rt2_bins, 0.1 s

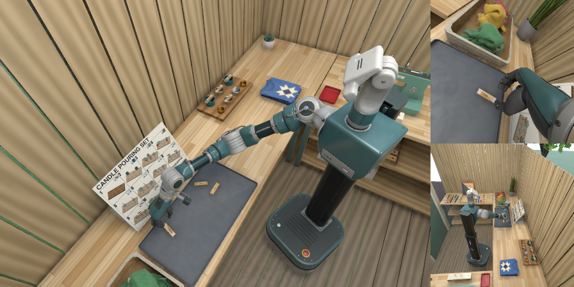R 706 -310 101, -1 2 -100, 99 14 -1, 28, tips 15 26 124, 24 68 126, 7 68 125, -10 40 66, -21 39 60. Base. Camera 745 206 1187, -33 -51 -79, -79 61 -6

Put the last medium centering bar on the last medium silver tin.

0 130 129 122 128 128 128 181 128 128 128 128 128 128 128 128 128 128 128 128 128 128 128 128 128 128
